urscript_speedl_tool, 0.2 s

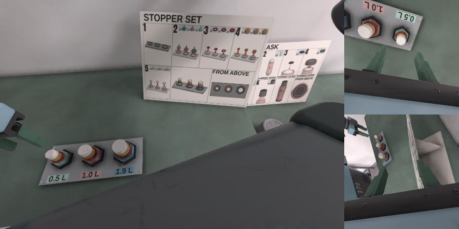R 103 128 486, -68 66 -32, 9 50 86, 60. L -348 309 118, 0 100 0, -99 0 -14, 56. Base. Camera 454, 0 84 54, 100 0 0

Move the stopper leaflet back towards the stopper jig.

speedl(in_tool([0.016, 0.056, -0.020, 0.00, 0.00, 0.00]), a=5) # right
rq_move(116) # right
speedl(in_tool([0.000, 0.000, 0.000, 0.00, 0.00, 0.00]), a=5) # left
rq_move(126) # left
set_base([0.000, 0.000, 0.00])
